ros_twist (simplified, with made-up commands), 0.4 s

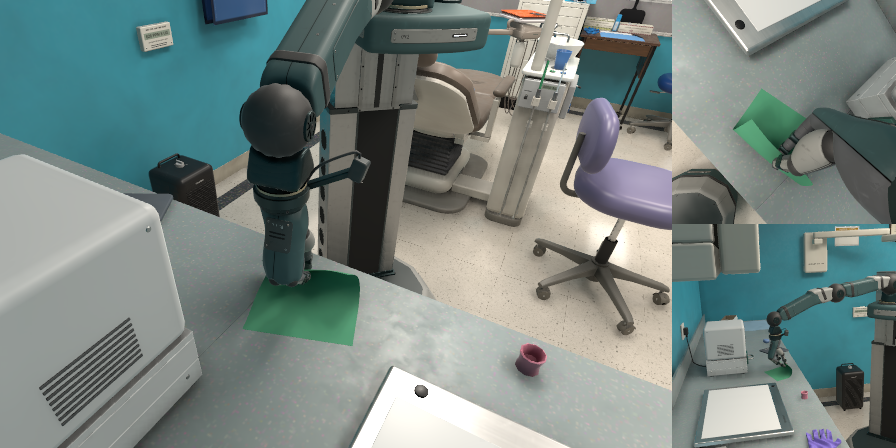R 602 -351 45, -50 36 -79, 64 -46 -62, 0, tips 13 41 125, 16 55 127, 6 45 63. Camera 1051 -454 450, -78 25 -58, 28 96 4

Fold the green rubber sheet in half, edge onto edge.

twist: {linear: {x: -0.038, y: 0.020, z: 0.045}, angular: {x: 0.08, y: 0.11, z: -0.10}}
gripper: {position: 0.000}
thumb: {thumb_x: 0.000, thumb_y: 0.000, thumb_z: 0.000}
index: {index_x: 0.000, index_y: 0.000, index_z: 0.000}
middle: {middle_x: 0.000, middle_y: 0.000, middle_z: 0.000}
